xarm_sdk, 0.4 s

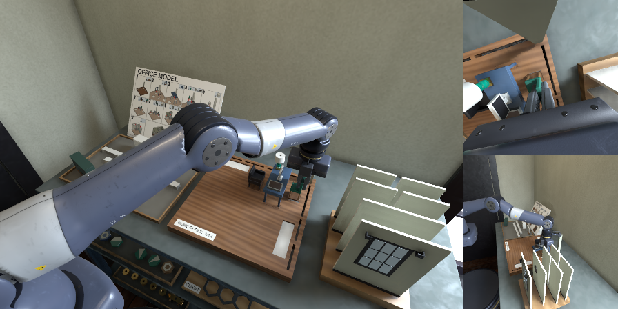R 624 -388 96, 0 0 -100, -3 -100 0, 7. Base. Camera 56 -373 660, 71 28 -65, 37 -93 1
arm.set_servo_cartesian([623.7, -387.5, 95.6, 179.9, 0.1, -1.9])
arm.set_gripper_position(56)
base.move(0.0, 0.0, 0.0)

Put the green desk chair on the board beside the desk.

arm.set_servo_cartesian([622.7, -388.1, 94.5, 179.9, 0.1, -1.9])
arm.set_gripper_position(38)
